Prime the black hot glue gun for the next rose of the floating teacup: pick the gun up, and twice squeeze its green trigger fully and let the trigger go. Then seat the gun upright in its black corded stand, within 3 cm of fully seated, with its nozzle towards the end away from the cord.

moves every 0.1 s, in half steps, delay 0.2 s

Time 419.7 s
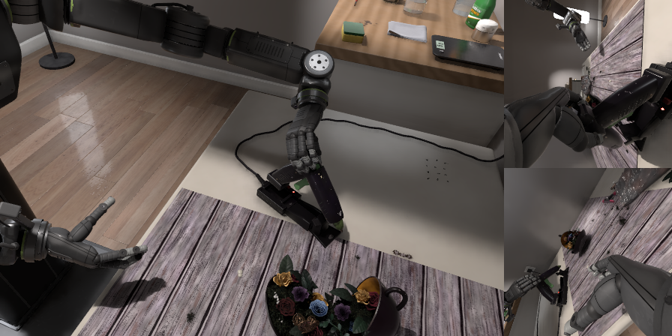C544 R454620337570504571561549437081t513489603i518589604m504590605r489590602l476588586e346620283 L538616377539573443573513567039t513486604i518434606m504435605r490442602l476440592e469575431

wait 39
Lt503456480m501517493
hold
hold
hold
hold
hold
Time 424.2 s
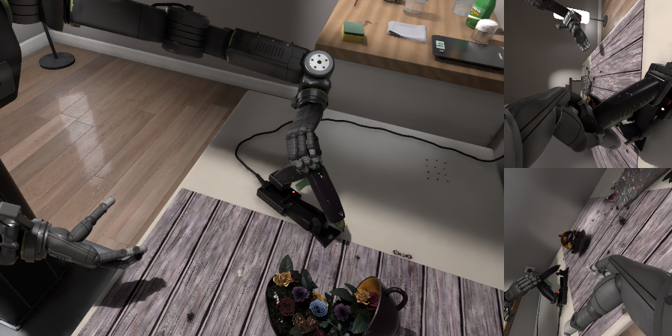C544 R454620337570504571561549437081t513489603i518589604m504590605r489590602l476588586e346620283 L538616377539573443573513567039t511486604i518434606m504435605r490442602l476440592e469575431

hold
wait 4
Lt506456480m501518494
hold
hold
hold
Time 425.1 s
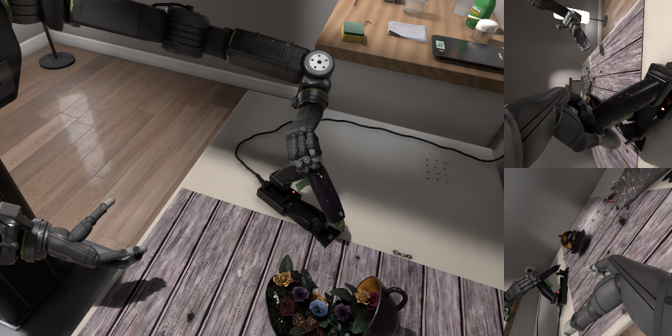C544 R454620337570504571561549437081t513489603i518589604m504590605r489590602l476588586e346620283 L538616377539573443573513567039t511486604i518434606m504435605r490442602l476440592e469575431

hold
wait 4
Lt507456480
hold
hold
hold
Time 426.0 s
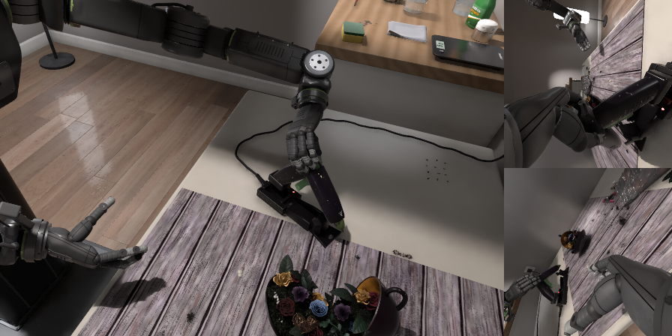C544 R454620337570504571561549437081t513489603i518589604m504590605r489590602l476588586e346620283 L538616377539573443573513567039t513486604i518434606m504435605r490442602l476440592e469575431

hold
hold
hold
hold
hold
hold
hold
hold
Lt503456480m500517495
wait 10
Lt502456480m501517494
hold
hold
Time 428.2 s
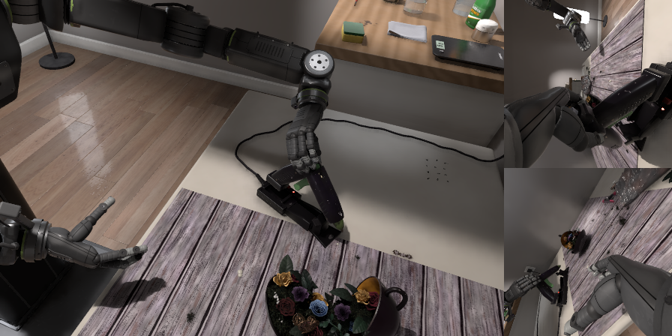C544 R454620337570504571561549437081t513489603i518589604m504590605r489590602l476588586e346620283 L538616377539573443573513567039t514486604i518434606m503436605r490442602l476440592e469575431

hold
hold
hold
hold
hold
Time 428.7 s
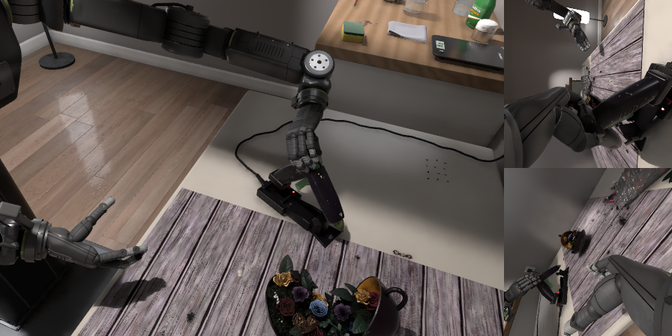C544 R454620337570504571561549437081t513489603i518589604m504590605r489590602l476588586e346620283 L538616377539573443573513567039t511486604i518434606m503435605r490442602l476440592e469575431

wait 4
L496496500493498500500t506456480
L497498502481496500500
L498500504477496501500
L498504504483498499500
L496510500
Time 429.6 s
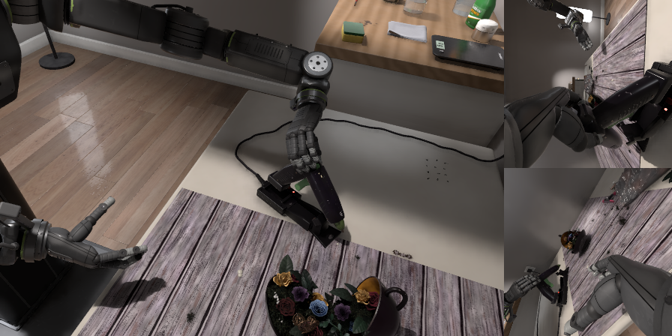C544 R454620337570504571561549437081t513489603i518589604m504590605r489590602l476588586e346620283 L538616377539569439572518567039t512486604i518434606m503436605r490442602l476440592e469576431

L497510499
L497508499
L497506499e503494491
L497504499e505486490
L499502503e509480487
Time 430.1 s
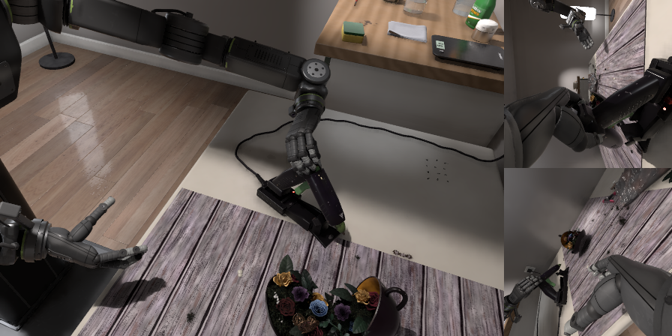C544 R454620337570504571561549437081t513489603i518589604m504590605r489590602l476588586e346620283 L539618377540566436572521566039t512486604i518434606m503436605r490442602l476440592e468577429

L502498506e506480484
L502496506503498498500e506490494
L498498501506498494500e501496516
L491500497509498492500
L486502493508498490500
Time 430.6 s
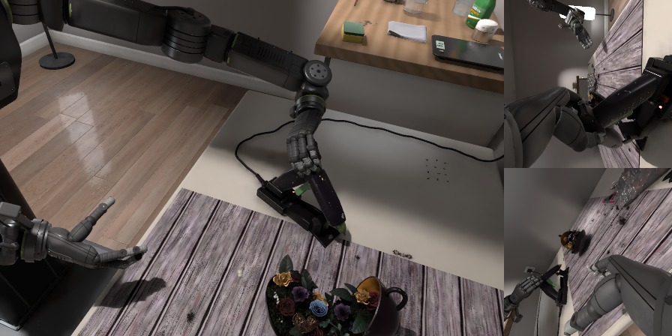C544 R454620337570504571561549437081t513489603i518589604m504590605r489590602l476588586e346621283 L539619378540566437572520567039t514486604i518434606m503436605r490442602l476440592e470574428

L483502492508498490500
L485502491508498490500
L485502491509498492500
L485502491509498492500e492504524
L487502491507498493500e492510517
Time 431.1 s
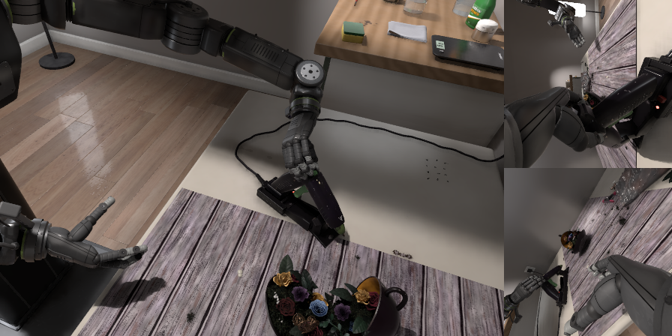C544 R454620337570504571561549437081t513489603i518589604m504590605r489590602l476588586e346620283 L538621376546567442572511569039t514486604i518434606m503436605r490442602l476440592e468574437

L488502493505498492500e494512513
L490502495e495510508
L493500497502500496500
hold
hold
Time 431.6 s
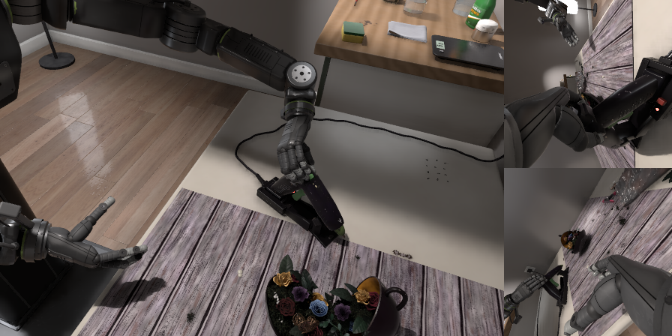C544 R454620337570504571561549437081t513489603i518589604m504590605r489590602l476588586e346620283 L536622375550567446571504570039t513486604i518434606m503436605r490442602l476440592e466575442

hold
hold
hold
hold
hold
hold
hold
hold
hold
Lt503456480i499531490m502516495
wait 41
L497500499t500471492i499519496m501510498
Lt500495500i500503500m500502500
Lt500501500i500499500m500499500r500499500l500499500
Lt500501500i500498500r500498500l500498500
Lt500501499i500498500m501498500r500497500l500497500
Lt500501499i500498500m501498500r500497500l500497500
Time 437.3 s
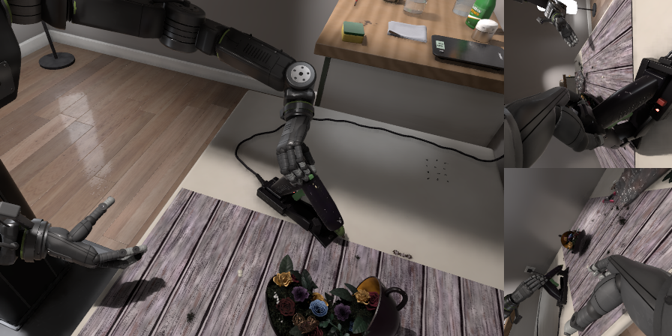C544 R454620337570504571561549437081t513489603i518589604m504590605r489590602l476588586e346620283 L536622375550568446571504570042t513489605i517433606m503435605r490442602l476440592e466576442

Lt500507499i500494500m500492500r500490500l500490500
Lt500512500i500489500m500486500r500486500l501488500
Lt500513500i500485500m500483500r500482500l501487498
Lt500513500i500486499m500485500r500482500l501488496
Lt500509500i500491498r500487500l500489496
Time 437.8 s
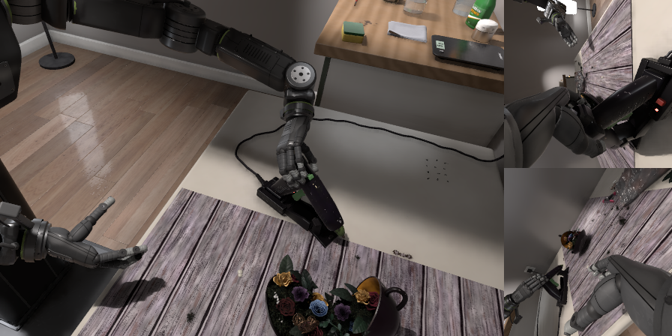C544 R454620337570504571561549437081t513489603i518589604m504590605r489590602l476588586e346620283 L536622375550568446571503570063t512498604i517423606m504422605r490429602l477427592e466576442

Ll500493497
Li501500500m500501500l499496498
Li500502501r500499500
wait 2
L493492504
L482478516
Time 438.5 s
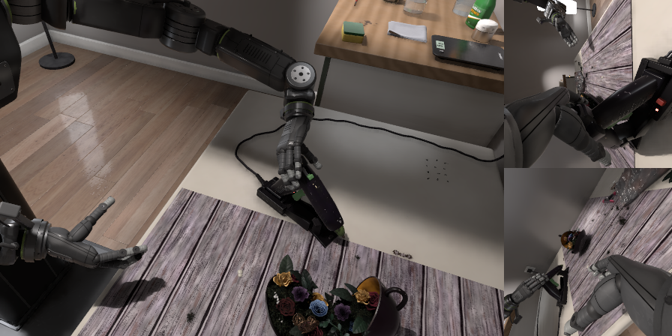C544 R454620337570504571561549437081t513489603i518589604m504590605r489590602l476588586e346620283 L536622375550568446571503570081t512509604i517413605m504412605r490412603l476415587e466576442

L470458531
L457438544
L451424550
L453416549
L459418543
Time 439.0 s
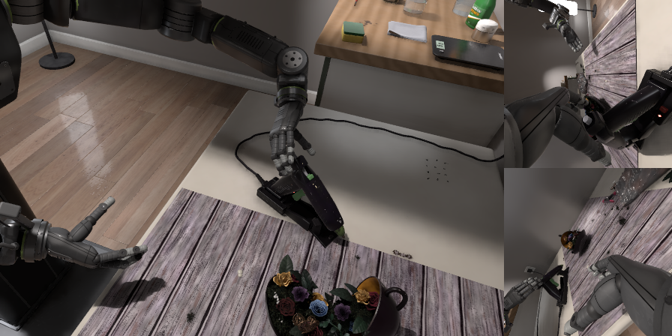C544 R454620337570504571561549437081t513489603i518589604m504590605r489590602l476588586e346620283 L531615380551568446571503571081t512509604i517414605m504412605r490412603l476415587e463573450

L465424534e474464548
L473440524e481470534
L484462515
hold
hold
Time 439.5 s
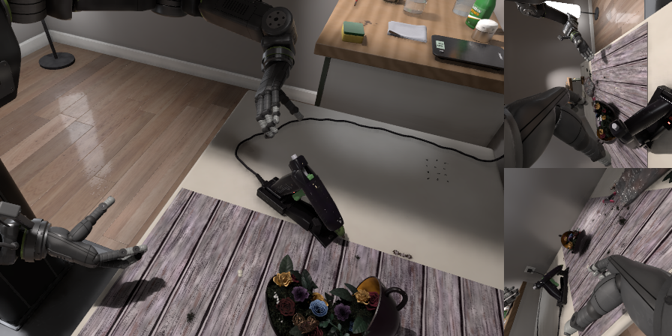C544 R454620337570504571561548437081t513489603i518589604m504590605r489590602l476588586e346620283 L523599388551567446571503571081t512509604i517414605m504412605r490412603l476415587e456565464

L497498499
hold
hold
hold
hold
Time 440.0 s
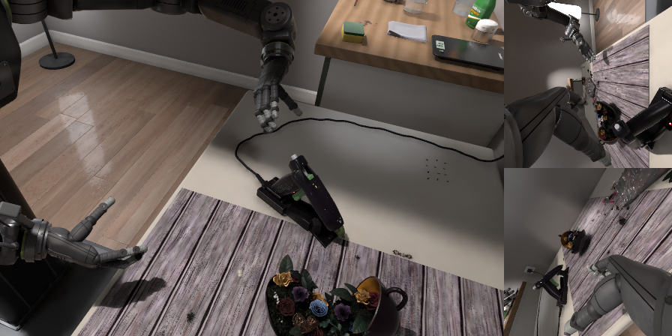C544 R454620337570504571561549437081t513489603i518589604m504590605r489590602l476588586e346620283 L522598389550568446571503570081t512509604i517414605m504412605r490412603l476415587e456564465

hold
hold
hold
hold
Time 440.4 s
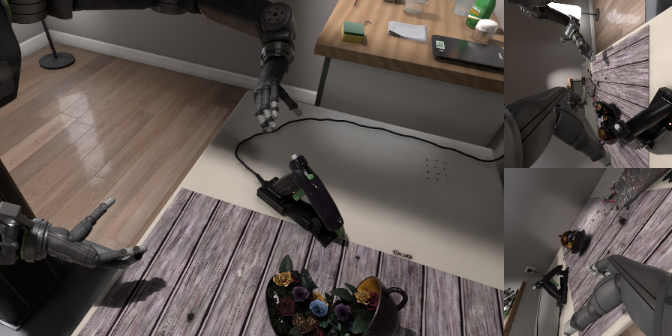C544 R454620337570504571561549437081t513489603i518589604m504590605r489590602l476588586e346620283 L522598389550568446571504570081t512509604i517414605m504412605r490412603l476415587e456564465

hold
hold
hold
hold
hold
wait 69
done
